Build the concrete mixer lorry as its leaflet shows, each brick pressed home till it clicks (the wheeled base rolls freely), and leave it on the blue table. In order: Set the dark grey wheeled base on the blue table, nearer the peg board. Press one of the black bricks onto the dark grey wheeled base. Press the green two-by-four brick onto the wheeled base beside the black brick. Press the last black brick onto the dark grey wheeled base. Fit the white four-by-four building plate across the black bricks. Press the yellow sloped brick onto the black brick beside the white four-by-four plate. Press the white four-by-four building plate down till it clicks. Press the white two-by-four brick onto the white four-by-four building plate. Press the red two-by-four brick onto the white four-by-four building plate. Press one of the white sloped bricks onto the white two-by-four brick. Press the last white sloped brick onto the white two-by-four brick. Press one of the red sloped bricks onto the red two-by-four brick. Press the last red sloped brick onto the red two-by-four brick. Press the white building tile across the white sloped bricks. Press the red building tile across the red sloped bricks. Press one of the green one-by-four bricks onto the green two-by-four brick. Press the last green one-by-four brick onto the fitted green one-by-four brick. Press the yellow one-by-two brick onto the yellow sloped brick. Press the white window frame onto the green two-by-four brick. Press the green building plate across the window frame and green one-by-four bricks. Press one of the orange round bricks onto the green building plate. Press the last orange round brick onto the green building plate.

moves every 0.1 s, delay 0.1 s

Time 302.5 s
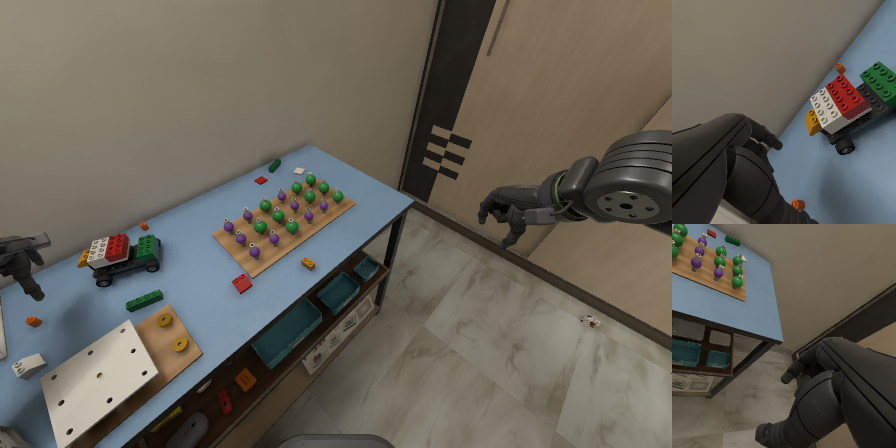C546 R569580327501600500482501598030t513510605i512569605m505536563r492534555l482533550e629545253 L368597312491599492564500423053t512505604i513416605m505464562r492466555l482467550e373558222 E500546

L483522436504485496500e522478438
L486535448504485496500e520483454
L490545462504486496500
L494546477504488497500
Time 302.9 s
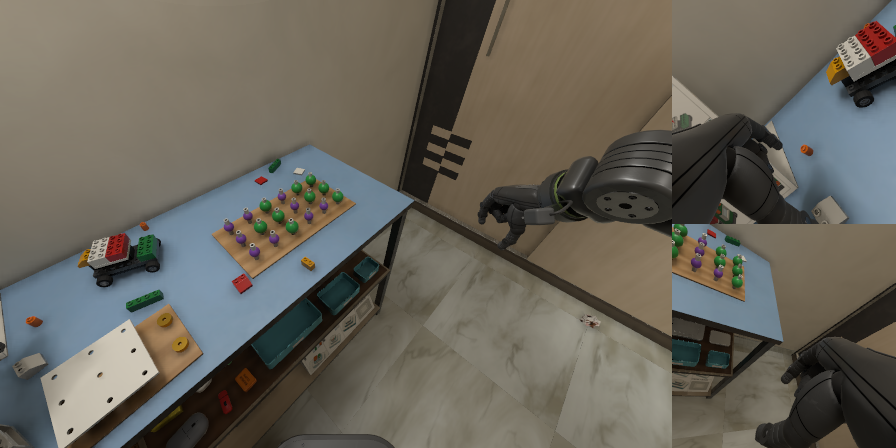C546 R569580327501600500482501598030t513510605i512569605m505536563r492534555l482533550e629545254 L363603292497600495575500434053t512505604i513416605m505464562r492466555l482467550e379554203 E500546

L497541488503491497500
L499528494
L500515497501497499500
hold
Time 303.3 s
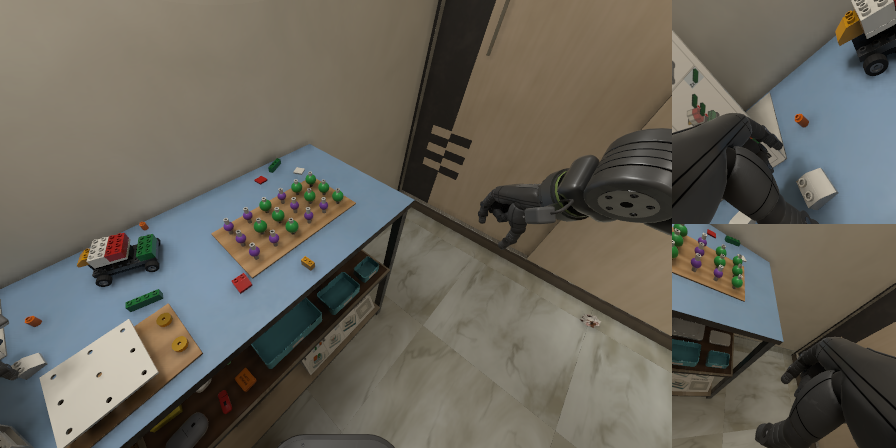C546 R569580327501600500482501598030t513510605i512569605m505536563r492534555l482533550e629545254 L361616287500600499582499443053t512505604i513416605m505464562r492466555l482467550e381553200 E500546

hold
hold
hold
L502502500t500493500i500507500
L504506501501500501500t500487500i500513500
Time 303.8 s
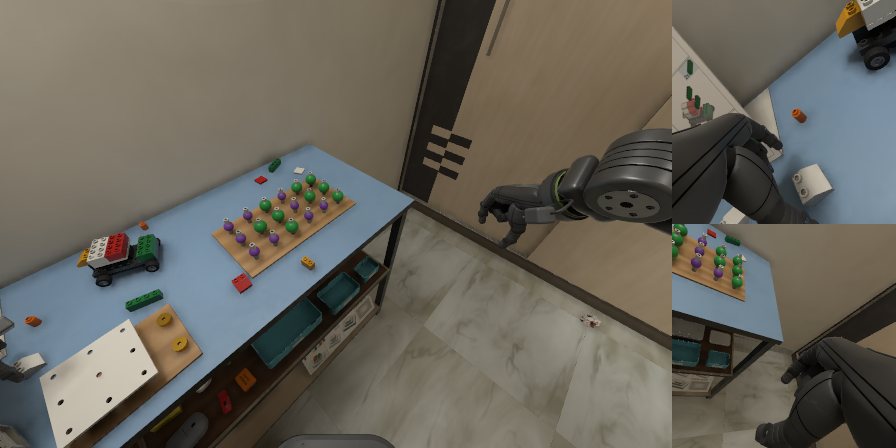C546 R569580327501600500482501598030t513510605i512569605m505536563r492534555l482533550e629545254 L361618286501600499583499444053t512505604i513416605m505464562r492466555l482467550e381554200 E500546

L504513501t500487500i500513500
L503519501t500495500i500504500
L501519500t501482499i501516499m500500498r500500498l500500498
L501515500t500496500i500503500m500499500r499500500l501500500
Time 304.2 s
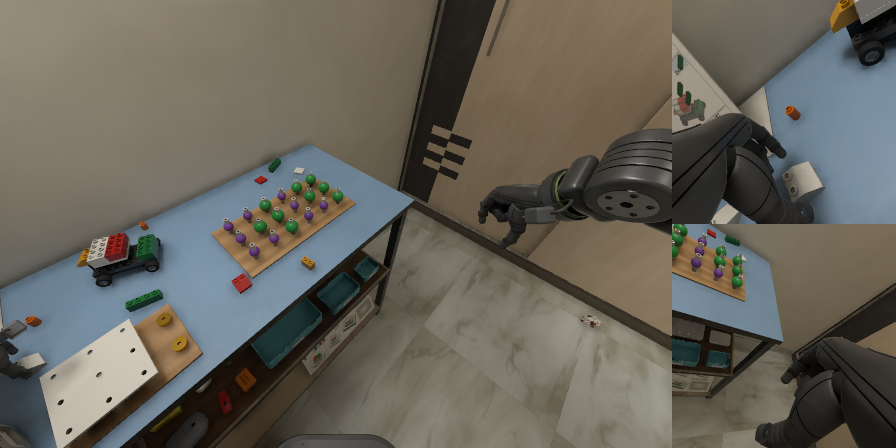C546 R569580327501600500482501598030t513510605i512569605m505536563r492534555l482533550e629545254 L362622287500600500583500444034t512493604i513429605m505464562r492466555l482467550e380554201 E500546

Lt501483498i501516498m500500499r500500499l500500499
L500504499t500505500i500494500m500500501r500500501l500500501
hold
Lt499509501i499491501
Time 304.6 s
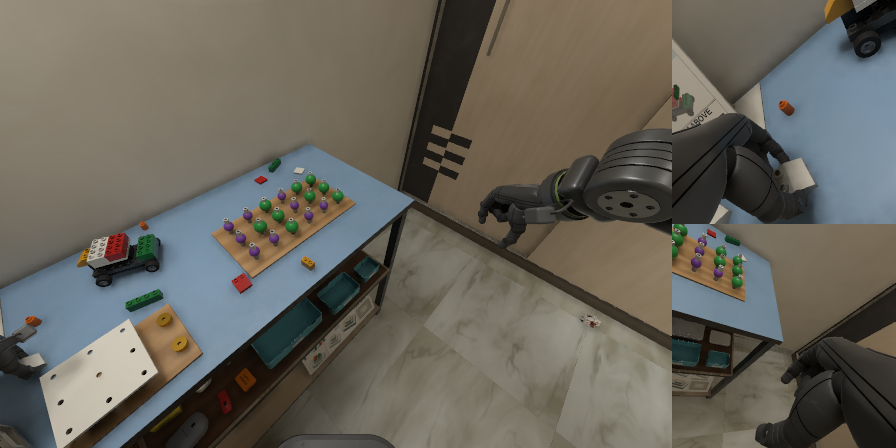C546 R569580327501600500482501598030t513510605i512569605m505536563r492534555l482533550e629545254 L362625287500600500583500444021t513483604i513437605m505464562r492466555l482467550e380554202 E500546

Lt500505500
Lt500502500i500499500
Lt500495500i500503500
Lt500494500i500505500
Li500505500
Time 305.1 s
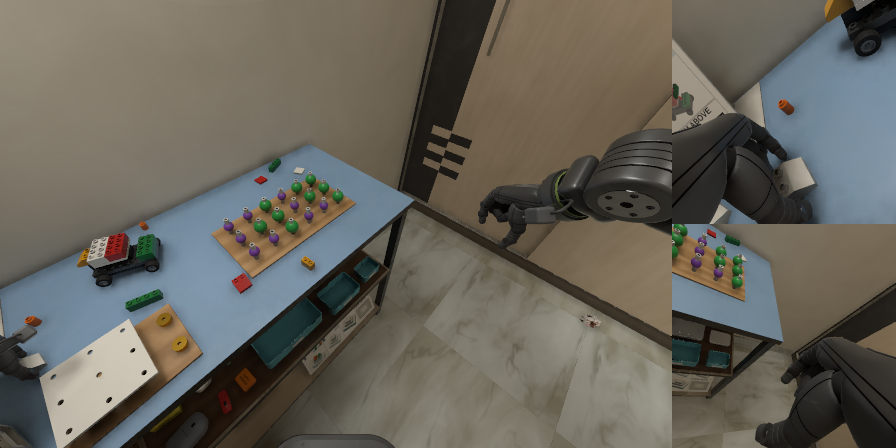C546 R569580327501600500482501598030t513510605i512569605m505536563r492534555l482533550e629545254 L362625287500600500583500444030t513490604i513431605m505464562r492466555l482467550e380554202 E500546

Lt500496500i500505500
Lt500496500i500505500
Li500505500
Lt500496500i500505500
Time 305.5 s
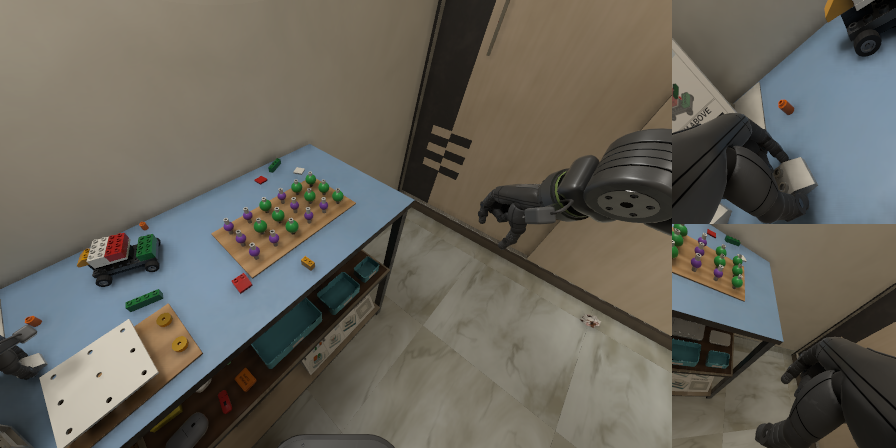C546 R569580327501600500482501598030t513510605i512569605m505536563r492534555l482533550e629545254 L362625287500600500583500444021t513484604i513437605m505464562r492466555l482467550e380554202 E500546

Lt500496500i500505500
Lt500499500i500502500
Lt500494498i501508498m500500499r500500499l500500499
Lt501487497i502514496m500500497r500500497l501500498
Lt501483496i502516495
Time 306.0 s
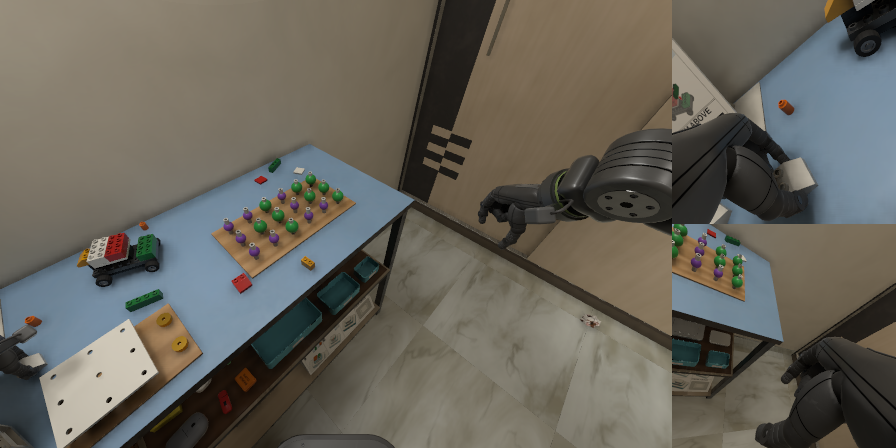C546 R569580327501600500482501598030t513510605i512569605m505536563r492534555l482533550e629545254 L362625287500600500583500444018t513482605i512440606m505464562r492466555l482467550e380554202 E500546

Lm500500497l501500498
Lt502483496i502515496m500500497r500500498l501500498
Lr500500498
Lm500500497r500500498l500500498
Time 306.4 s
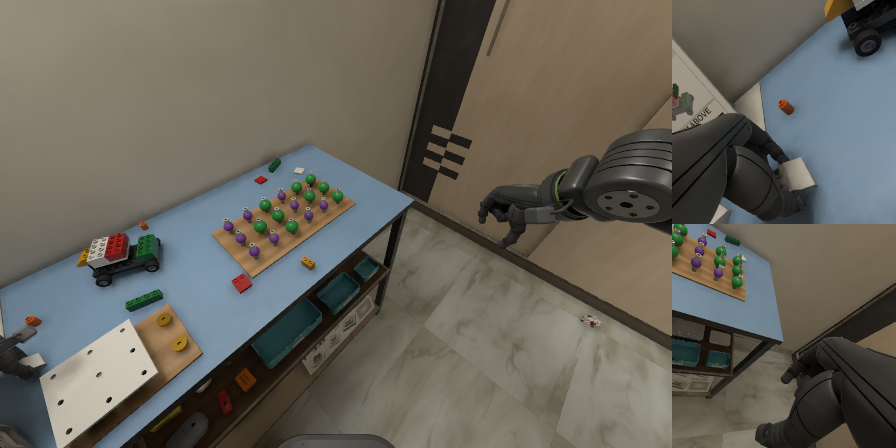C546 R569580327501600500482501598030t513510605i512569605m505536563r492534555l482533550e629545254 L362625287500600500583500444016t513481604i513442605m505463559r492466553l483467548e380554202 E500546

L500496499
L501492500m500500497r500500498l500500498
L503480503500504500500e503500494
L506471507500509500500
